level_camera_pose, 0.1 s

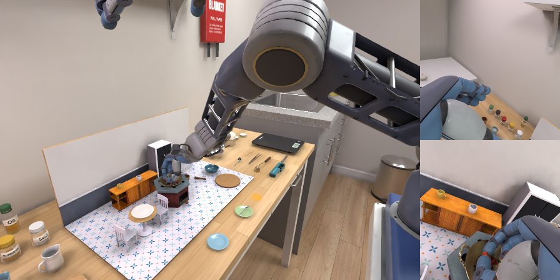R -126 368 602, -33 91 -23, -58 0 81, 0, tips 15 29 90, 16 45 91, 5 38 53, -8 36 47. L -56 -43 276, -49 51 71, 82 0 57, 81, tips 13 10 103, 18 -89 104, 3 -89 105, -11 -90 102. Camera 1244, 0 37 93, 100 -1 0
R469592400467591477442500581000t500500500i500500500m500500500r500500500 L486489319451551571582500557081t500500500i500500500m500500500r500500500

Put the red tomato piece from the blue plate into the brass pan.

R469592400466591476442500581003t500497500i500503500
